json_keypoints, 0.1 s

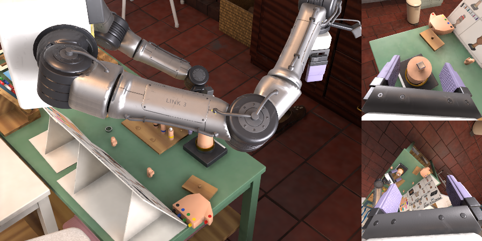R 590 -121 559, 0 0 -100, 0 -100 0, 94. L 395 146 108, 1 -85 -53, -100 -1 0, 83. Camera 157 -1082 1350, 9 71 -69, 99 -14 -2
{"right": {"points": [590.1, -121.5, 679.5, 590.1, -64.4, 559.5, 590.1, -178.4, 559.5]}, "left": {"points": [393.3, 248.0, 171.1, 343.2, 145.5, 107.7, 446.0, 146.7, 107.9]}}

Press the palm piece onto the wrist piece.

{"right": {"points": [590.4, -121.7, 679.7, 590.4, -64.7, 559.7, 590.4, -178.7, 559.8]}, "left": {"points": [406.9, 218.5, 206.8, 331.6, 135.6, 135.3, 443.2, 112.2, 135.8]}}
